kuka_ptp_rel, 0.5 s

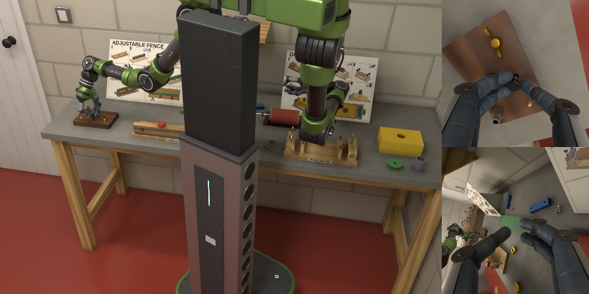R joints -9 11 82 102 -96 66, 510 84 195, 7 91 -40, 49 -38 -79, 11, tips 0 -15 145, 12 14 147, -12 14 146. L joints 93 33 58 -36 -84 -100, -13 811 57, 5 0 -100, -99 14 -5, 10, tips 0 14 145, 12 -12 146, -12 -13 147. Torso joints 726. Base. Camera -1029 -667 1102, 65 47 -59, 58 -81 -1

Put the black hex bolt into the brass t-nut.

R: PTP_REL {A1 -0.03, A2 0.03, A3 -0.05, A4 -0.02, A5 0.03, A6 -0.01}
R: GRIP(11.6)
L: PTP_REL {A1 -6.42, A2 0.17, A3 -2.51, A4 -12.70, A5 -7.87, A6 -17.09}
L: GRIP(0.0)
